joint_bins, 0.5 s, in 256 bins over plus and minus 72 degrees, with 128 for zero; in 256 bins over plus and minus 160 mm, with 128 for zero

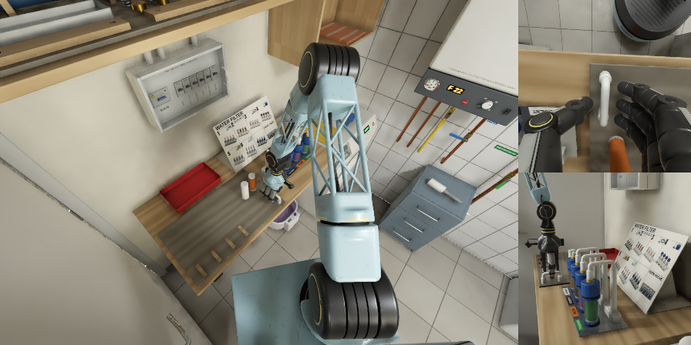R joints 10 57 10 112 -32 15 -98, 630 -10 61, -2 1 -100, -58 82 2, 35, tips 0 -30 175, 30 28 178, 0 28 178, -30 28 178. Torso joints 780. Camera 14 189 1045, 61 -12 -78, -19 -98 0

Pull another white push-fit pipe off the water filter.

138 114 138 130 131 142 122 60 128 128 128 128 128 128 128 128 128 128 128 128 128
